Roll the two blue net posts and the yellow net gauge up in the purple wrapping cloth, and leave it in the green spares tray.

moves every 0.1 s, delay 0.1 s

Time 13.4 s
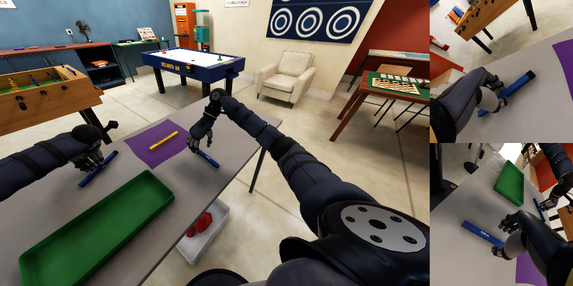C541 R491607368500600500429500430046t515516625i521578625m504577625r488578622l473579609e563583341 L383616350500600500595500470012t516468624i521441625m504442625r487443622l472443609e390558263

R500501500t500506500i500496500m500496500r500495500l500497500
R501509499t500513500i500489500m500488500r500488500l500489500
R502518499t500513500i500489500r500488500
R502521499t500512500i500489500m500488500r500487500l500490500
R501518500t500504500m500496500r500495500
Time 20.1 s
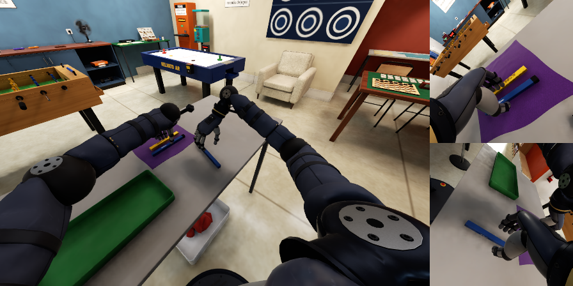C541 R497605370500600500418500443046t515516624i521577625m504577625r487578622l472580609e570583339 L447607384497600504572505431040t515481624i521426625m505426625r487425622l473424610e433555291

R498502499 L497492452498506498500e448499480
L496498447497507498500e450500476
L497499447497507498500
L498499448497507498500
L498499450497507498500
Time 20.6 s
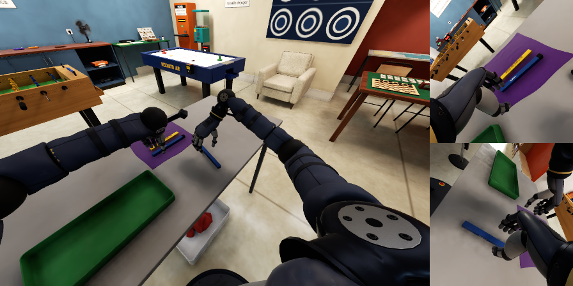C541 R495608370500600500418500443046t515516624i521577625m504577625r487578622l472580609e570584339 L446602361499600501564502423040t515481624i521426625m505426625r487425622l473424610e409553280

L497499458497506498500
L498500469497504498500
L499500484498502499500
hold
hold
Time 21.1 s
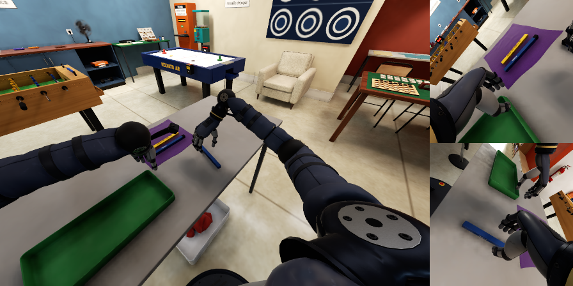C541 R495608370500600500418500443046t515516624i521577625m504577625r487578622l472580609e570584339 L446601342502600498557498418040t515481624i521426625m505426625r487425622l473424610e396552270

hold
R500510500t500507500i500495500m500494500r500494500l500493500
R500519500t500513500i500489500m500488500r500488500l500487500
R500523500t500512500i500489500m500488500r500487500l500487500
R500519500t500511500i500489500m500488500r500487500l500488500
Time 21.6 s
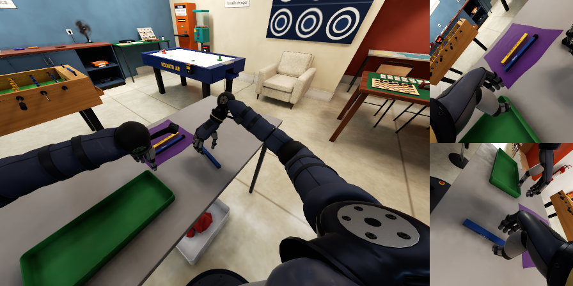C541 R496612370500600500418500443035t515522624i521573625m504572625r487573622l472573609e570586339 L446601342502600498557497418040t515481624i521426625m505426625r487425622l473424610e396552270

R500511500t500509500i500490500m500495500r500494500l500495500
R500503500500501500500t500503500i500496500m500495500r500495500l500496500
R500500500t500498500i500496500m500496500
Rt501505498i500499499m500498499r500495499l501496500
Rt501513496i500495498m500498499r500497499
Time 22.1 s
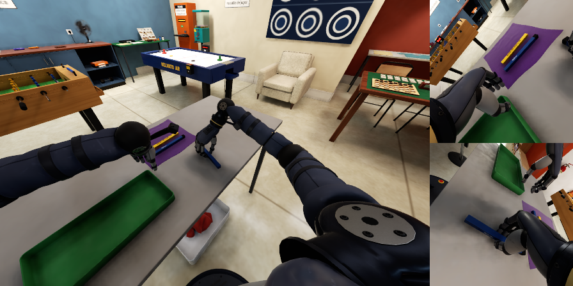C541 R495617370500600500418500443015t515531625i521561625m504561626r487561622l472562609e570588337 L446601342502600498557497418040t515481624i521426625m505426625r487425622l473424610e396552270

Rt502519494i500494497m500498498r500497499
Rt501516495i500492498l500499500
Ri499491497m500496498
hold
hold
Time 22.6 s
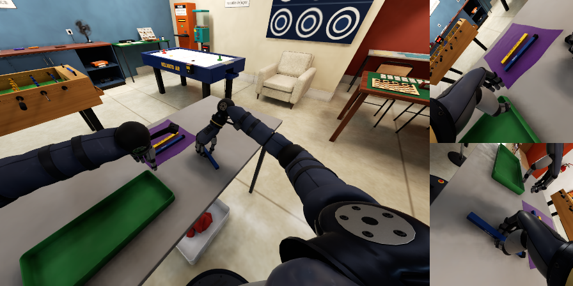C541 R495617370500600500418500443012t516534624i521561625m504560625r487559622l473559609e570588337 L446601342502600498557497418040t515481624i521426625m505426625r487425622l473424610e396552270

R500489500t500515495
R499477500
R493467503
R487466505500502500500
R483476507500508500500
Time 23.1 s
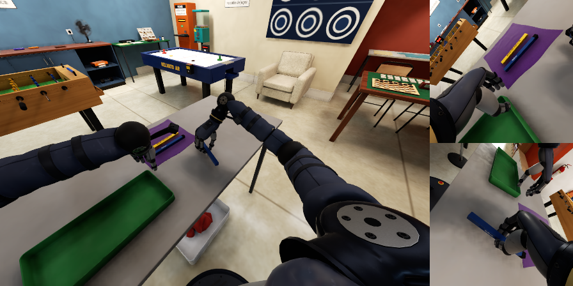C541 R494609371500600500418500443012t516533624i520561625m504560625r487559622l473559609e568585339 L446601342502600498557497418040t515481624i521426625m505426625r487425622l473424610e396552270

R480491509500514501500
R476499512500518501500
R471500514500519501500
R467500515500518501500
R466500516500518501500
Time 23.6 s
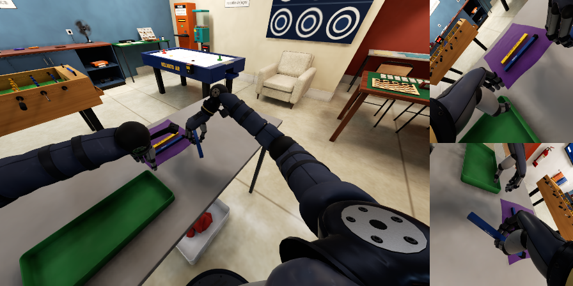C541 R482603376499600500406499466012t516533624i520561625m504560625r487559622l473559609e561582341 L446601342502600498557497418040t515481624i521426625m505426625r487425622l473424610e396552270

R467500516501519501500t499515495i500491497r501497499e482496503
R468499515501519501500
R468499515501518501500
R467500516501518502500
R466500516501519502500
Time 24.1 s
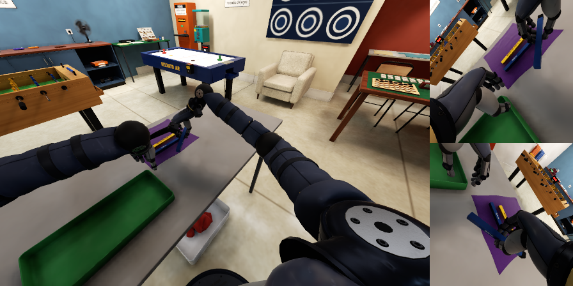C541 R465603384498600500400498499012t516533624i521561625m504560625r488558622l473559609e549579342 L446601342502600498557497418040t515481624i521426625m505426625r487425622l473424610e396552270

R467500516501519501500
R467500515501519501500
R467500515501518501500
R467500515501518501500
R468500515501519501500
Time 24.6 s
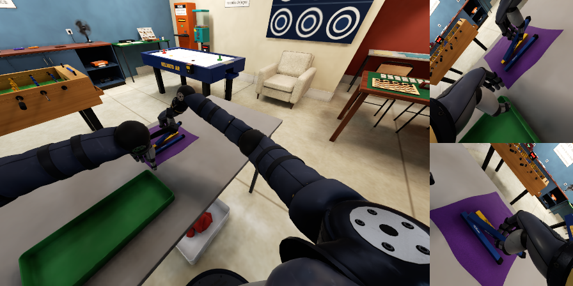C541 R447603393496600501406496533012t516533624i521561625m504560625r488558622l473559609e534576341 L446601342502600498557497418040t515481624i521426625m505426625r487425622l473424610e396552270

R472500513501519501500
R477503511501517501500
R483515509501511501500
R487526507501504500500t498515495r500498499
R493529504
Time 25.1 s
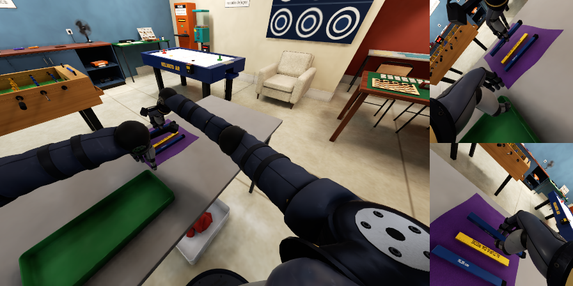C541 R433606399495600502420495559012t516533624i521561625m504560625r488558622l473559609e518570337 L446601342502600498557497418040t515481624i521426625m505426625r487425622l473424610e396552270

R497523501
R501513500
hold
hold
hold
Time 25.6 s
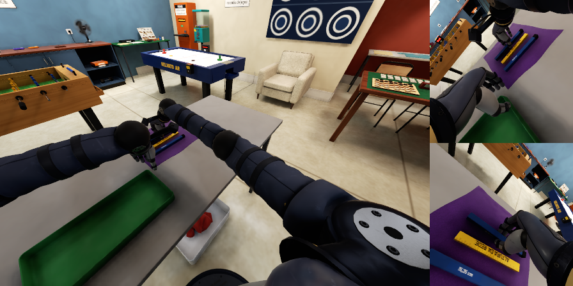C541 R431616400496600503420495560012t515533624i521561625m504560625r487559622l473559609e514572335 L446601342502600498557497418040t515481624i521426625m505426625r487425622l473424610e396552270

Rt499511496i500493498m501497499r500498499
Rt500504499i500498499m500499500r500499500
Rt500499500i500501500m500501500r500501500l500501500
Rt500498500i500502500m500502500r500502500l500503500
Rt500497500i500503500m500504500r500504500l500504500
Rt500496500i500504500m500505500r500505500l500505500
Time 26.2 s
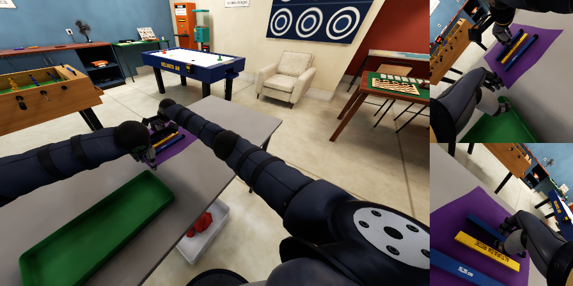C541 R431616400496600503420495560016t515531624i521563625m504562625r487560622l473560609e514572335 L446601342502600498557497418040t515481624i521426625m505426625r487425622l473424610e396552270

Rt500489500i500511500m500511500r500514500l500511501
Rm500510500r500511500l500512501
Rr500509500l500511500
Rt500497500l500506499
hold
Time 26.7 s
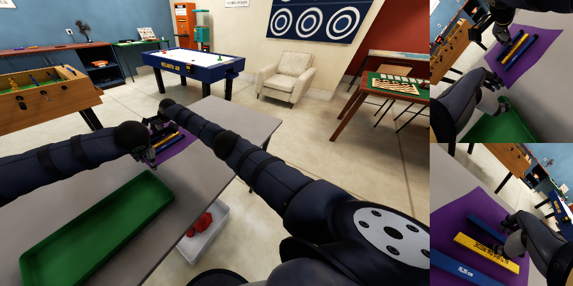C541 R431615400496600503420495560038t515521624i521574625m504574625r487574622l472575610e514572335 L446601342502600498557497418040t515481624i521426625m505426625r487425622l473424610e396552270

hold
L499501501
L495504510
R500499500 L489508520
R500490500 L486513526
R501480500 L485516526
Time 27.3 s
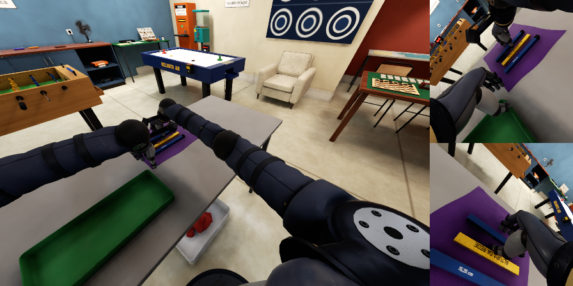C541 R431615400496600503420495560039t515520624i521574625m504574625r487575622l472576609e514572335 L443602346502600498557497418040t515481624i521426625m505426625r487425622l473424610e397553271

R511473500500499500500 L489517520
R524473500499497499500 L493515513
R540483500498495498500e540504515 L497510506
R550495500498493498500
R555502500498492497500 L500500500
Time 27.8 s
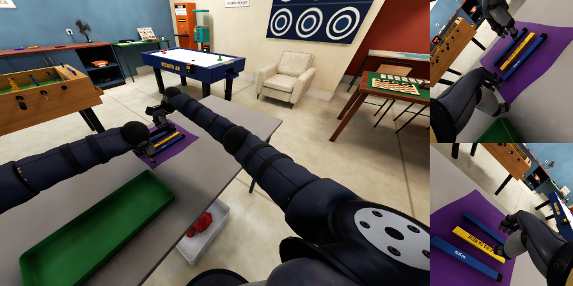C541 R440604400497600502418496556039t515520624i521574625m504574625r487575622l472577609e525571340 L438610355502600497557497418040t515481624i521426625m505426625r487425622l473424610e399557273

R554502500498492497500
R553502500498492497500
R551505500498492497500
R541513500498495498500
R528519500
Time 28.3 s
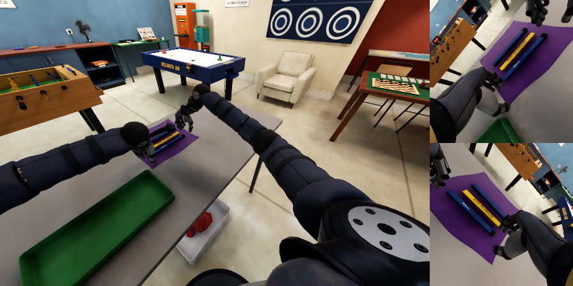C541 R469605401502600500410502544039t515520624i521574625m504574625r487575622l472577609e549577343 L438610355502600498557497418040t515481624i521426625m505426625r487425622l473424610e399557273

R513514500
R503504500
R500500500
hold
R500501500 L501501500
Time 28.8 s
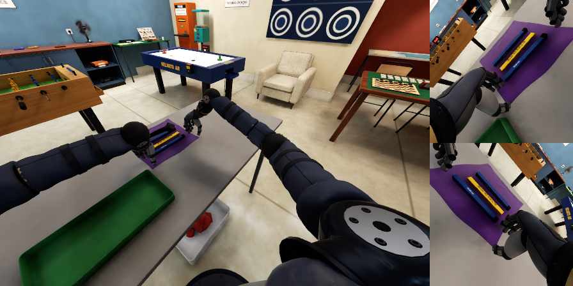C541 R476610401502600499410503543039t515520624i521574625m504574625r487575622l472577609e555581342 L438610355502600498557497418040t515481624i521426625m505426625r487425622l473424610e399557273

R498506498 L500506500
R496511497 L500511500
R496513498 L500513500
R499511500 L500512500500501500500
R501509500 L500509500
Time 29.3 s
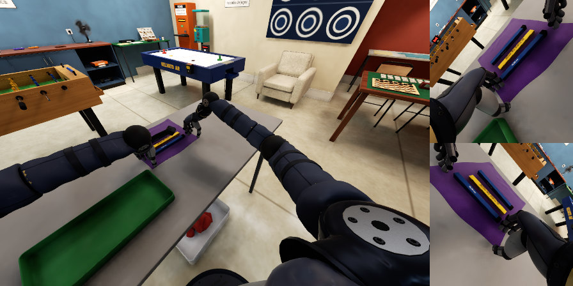C541 R475614400503600499410503543039t515520624i521574625m504574625r487575622l472577609e555582342 L438614355502600498557497418040t515481624i521426625m505426625r487425622l473424610e400558273

R500507500 L500507500
R500504500
hold
R500502500i500501501 L500503500
Rm500501501
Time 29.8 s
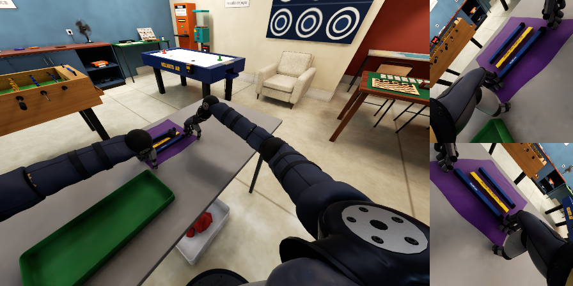C541 R475617400502600499410502543039t515520624i521574625m504574625r487575622l472577609e554584341 L438616356501600498557498418040t515481624i521426625m505426625r487425622l473424610e399560273

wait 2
R500504500i501502500 L500504500
R500505500 L500505500i501499500
hold
R500505500
Rm501501500 Lm499499501
hold
Li500499501
hold
Rt500504500i500497500m500497500r500495500l500495500 Lt500496500i500503501m500503501r500505500l500502500
Ri500496500m499496500l500494500 Lt500495500i500505500m500505500r500506500l500503500
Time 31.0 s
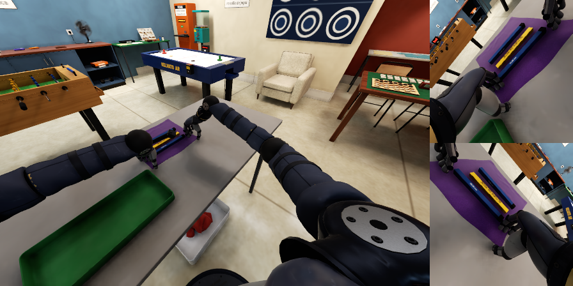C541 R475617401502600500410502543040t515519624i521574625m505574625r487575622l472577609e555584341 L438616356501600499557498418040t515481624i521426625m504426625r487425622l473424610e399560273

Rt500504500i500496500m499496500r500495500l500494500 Lt500495500i500506500m500505500r500506500
Rt500504500i500496500m500496500r500494500l500495500 Lt500496500i500507500m500506500r500506500l500503500
Ri500496500m500496500r500494500l500495500 Lt500496500i500506500m500505500r500506500l500503500
Rt500503500i500496500m500496500r500494500l500495500 Lt500496500i500507500m500505500r500506500l500504500
Rt500503500i500496500m500496500r500494500l500495500 Lt500496500i500508499m500505500r500506500l500504500
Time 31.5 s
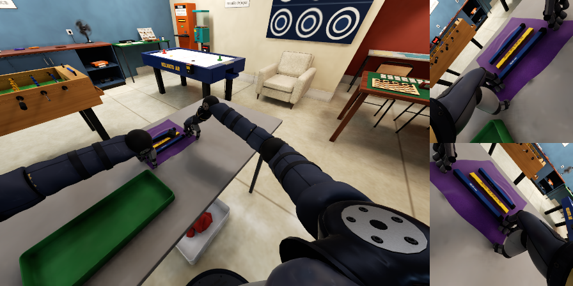C541 R475617400501600499410502543029t515525624i521570625m504569625r487566622l472568609e555584341 L438616356501600499557499418027t515475624i521431626m504433626r487434622l473428610e399560273

Rt500504500i500496500m500496500r500494500l500495500 L500505499t500496500i500508499m500505500r500506500l500504500
Ri500495500m500496500r500494500l500495500 Lt500496500i500507499m500505500r500506500l500505500
R502506500t500504500i500495500m500496500r500494500l500495500 Lt499496500i500506500m500505500r500506500l500505500
Rt500504500i500495500m500495500r500494500l501495500 Lt499496500i500505500m500505500r500506500l500506500
Rt500504500i500495500m500495500r500494500l501495500 Lt500496500i500506500m500505500r500506499l500506500
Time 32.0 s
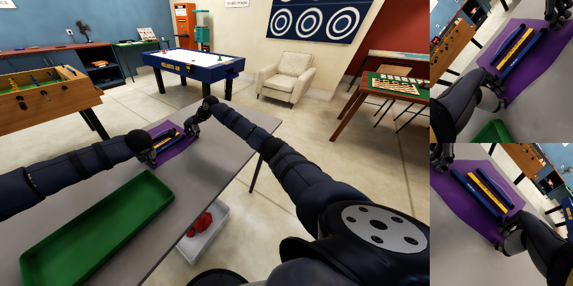C541 R475617400501600499410501543020t515530624i521566625m504563625r487557622l472560609e555584341 L438616356501600499557498418014t515469624i521440626m504441625r487443622l473435610e399560273

R502507501t500504500i500494500m500495500r500494500l500495500 Lt500495500i500507499m500505500r500506499l500506500
Rt500504500i500494500m500495500r500494500l500495500 Lt500495500i500507499m500505500r500506500l500506500
Rt500504500i500493499m500495500r500495499l500495500 Lt500495500i500507499m500505500l500506499
Rt500504500i499493499m500495500l500495500 L500505499t500495500i499506499m500505500l500506499
Rt500504500i499493499m500495500 Lt500495500i499506499m500505500l500506500
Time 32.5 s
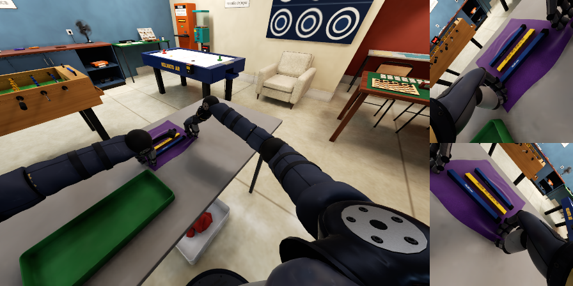C541 R474616400501600499410501543007t515536624i522561626m504555625r487548622l472552609e555584341 L438616356502600499557498418000t515462624i522446626m504449625r487452622l472444610e400560273

Rt499504500m500495500 L500506499t500495500i499506499m500503500l500505500
Rt499505500i500494500m500495500 Lt500494500
Rt500505500i500494500m500496500 Lt500493499
Rt500506500i500494500 Lt500494498m500502499
Rt500507499i500492498m500498499 L499505500t501487495i499510496m500504498
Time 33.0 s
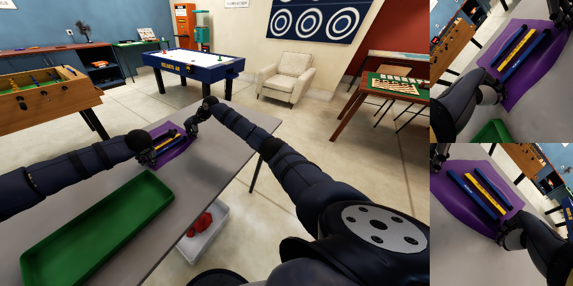C541 R474616400501600499410501543000t515540625i521555626m504549626r487547621l472549609e554584342 L438616356502600499556498417000t515459626i521449626m504452626r487453622l472451609e399560274

Rt500506498i499495498m500497499 Lt502479492i499513495m501506497
Rt501513495i499492497m501494498
Rt501520492i498489496m501493497 L500505500
Rt502522492i499489496m501493497 L500506500i497512495
hold
